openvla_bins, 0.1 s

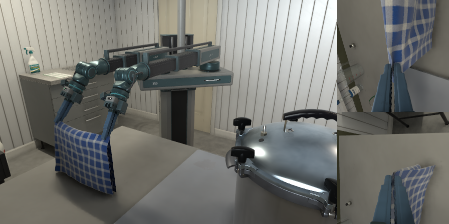R -451 35 977, -43 89 -13, 44 34 83, 4. L -219 86 831, -25 93 -26, 42 35 84, 3. Camera 597, -1 -94 -35

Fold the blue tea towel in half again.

135 129 138 134 129 124 20 134 128 138 134 130 125 0
